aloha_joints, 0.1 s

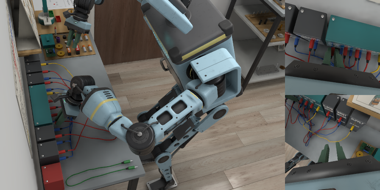R joints 128 74 -100 125 86 -58 10, 482 -275 182, 38 34 -86, 67 -74 0, 23. L joints 96 23 -76 95 42 -87 67, 607 86 88, 49 3 -87, 1 -100 -3, 11. Torso joints 387. Base. Camera 668 898 1110, -32 -62 -72, -94 33 13
[1.676, 0.398, -1.318, 1.652, 0.733, -1.516, 1.171, 0.10, 2.228, 1.295, -1.742, 2.185, 1.505, -1.006, 0.180, 0.21, 0.387, 0.000, 0.000, 0.000]

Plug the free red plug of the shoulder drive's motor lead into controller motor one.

[1.678, 0.387, -1.317, 1.621, 0.723, -1.503, 1.164, 0.00, 2.227, 1.293, -1.742, 2.181, 1.506, -1.005, 0.177, 0.21, 0.387, 0.000, 0.000, 0.000]
